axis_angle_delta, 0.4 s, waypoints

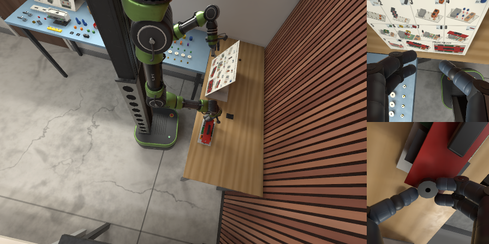R 448 -155 43, -5 0 -100, -92 -39 5, 20, tips 0 -21 130, 12 18 131, -12 15 129. L 403 189 352, 43 16 -89, -14 -96 -24, 32, tips 0 25 146, 12 -24 147, -12 -24 147. Base. Camera 168 -654 1069, 7 40 -91, 99 7 11

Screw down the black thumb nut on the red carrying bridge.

right position: 0.3 -0.4 0.0; rotation: -0.47 -0.73 -0.50 1.2; gripper: 3.1; thumb: 0.0 -0.4 0.0; index: 0.0 0.6 0.0; middle: 0.0 0.7 0.1
left position: 0.1 -0.1 0.0; rotation: 0.92 0.38 0.04 0.1; gripper: 3.2; thumb: 0.0 0.0 0.0; index: 0.0 -0.1 -0.1; middle: 0.0 0.0 -0.1
base: 0.0 0.0 0.0
